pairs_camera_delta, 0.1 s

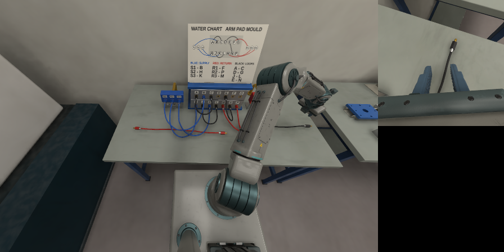R 717 -84 765, 52 28 80, 40 75 -53, 34. Base. Head 0 55. Camera 1536, 0 -57 -82

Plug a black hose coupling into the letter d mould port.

position x=+39 y=+18 z=+24 rotation rx=+0.0 ry=+4.4 rz=+5.5 | base forward=+0 left=+0 turn_left=+0.0 | head pan=+0.0 tilt=-0.1
